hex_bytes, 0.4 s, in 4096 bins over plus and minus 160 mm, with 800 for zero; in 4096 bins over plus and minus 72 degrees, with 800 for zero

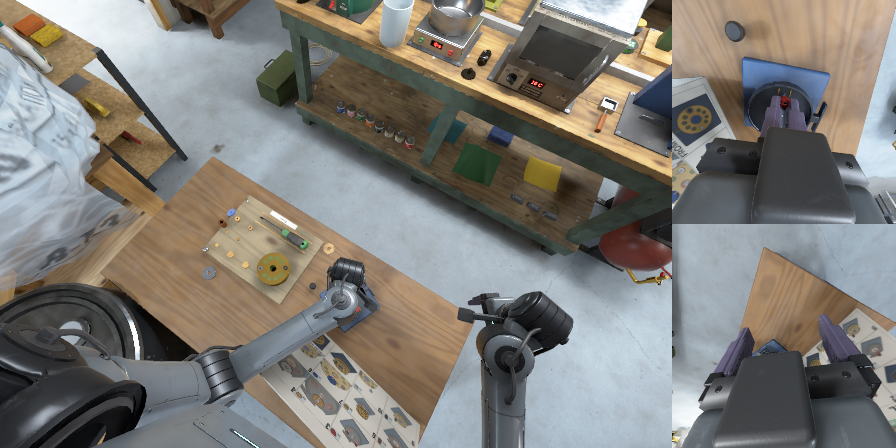R 330 713 39, 0 100 0, 5 0 -100, 94. L 28 895 152, 0 100 0, 83 0 55, 12. Base. Camera 965, 0 93 38, 100 0 0

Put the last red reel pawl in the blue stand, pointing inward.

80080080080080080000080B7E88448008008BBFFF800800800
